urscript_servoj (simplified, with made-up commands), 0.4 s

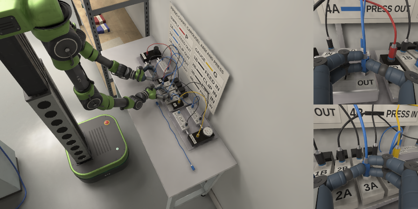R joints -9 -3 52 157 -35 -74, 569 -184 868, 95 -31 -8, -30 -95 10, 3, tips 0 -9 127, 12 12 131, -12 12 132. L joints -26 5 43 150 -39 -70, 567 5 868, 99 -7 -8, -8 -99 -10, 3, tips 0 8 126, 12 -12 131, -12 -12 131. Torso joints 779. Base. Camera 113 -953 2105, 23 49 -84, 90 -43 0
right: servoj([-0.1558, -0.0447, 0.9098, 2.7420, -0.6138, -1.2905])
right: rq_move(249)
right: set_thumb([0.000, -0.009, 0.127])
right: set_index([0.012, 0.012, 0.131])
right: set_middle([-0.012, 0.012, 0.132])
left: servoj([-0.4494, 0.0865, 0.7464, 2.6166, -0.6786, -1.2137])
left: rq_move(249)
left: set_thumb([0.000, 0.008, 0.126])
left: set_index([0.012, -0.012, 0.131])
left: set_middle([-0.012, -0.012, 0.131])
set_torso([0.779])
set_base([0.000, 0.000, 0.0000])

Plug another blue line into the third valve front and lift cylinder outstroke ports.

right: servoj([-0.1580, -0.0470, 0.9129, 2.7449, -0.6145, -1.2927])
right: rq_move(232)
right: set_thumb([0.000, -0.019, 0.130])
right: set_index([0.012, 0.018, 0.130])
right: set_middle([-0.012, 0.018, 0.131])
left: servoj([-0.4519, 0.0974, 0.7235, 2.6321, -0.6945, -1.2313])
left: rq_move(231)
left: set_thumb([0.000, 0.019, 0.129])
left: set_index([0.012, -0.018, 0.130])
left: set_middle([-0.012, -0.018, 0.130])
set_base([0.000, 0.000, 0.0002])
